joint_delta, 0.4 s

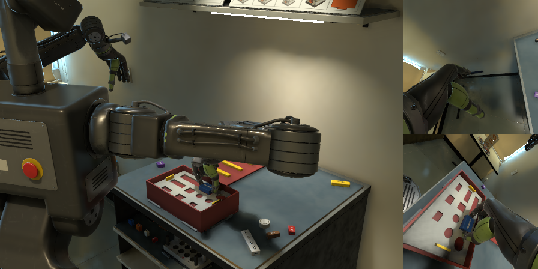R joints 73 98 -92 135 86 -38 -29, 317 -297 70, 14 -9 -99, 51 86 0, 23, tips 15 20 124, 15 72 125, 6 45 63, -10 42 56, -22 42 51. L joints 94 26 -69 91 60 -94 58, 567 87 281, 0 0 -100, -100 0 0, 96, tips 15 12 123, 21 -106 124, 4 -106 125, -13 -107 122, -28 -104 102. Torso joints 381. Base. Camera -637 -565 640, 89 26 -38, 28 -96 -2

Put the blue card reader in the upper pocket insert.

R500500500500500500500509t500493500i500508500m500500501r500500501l501499501 B500500500
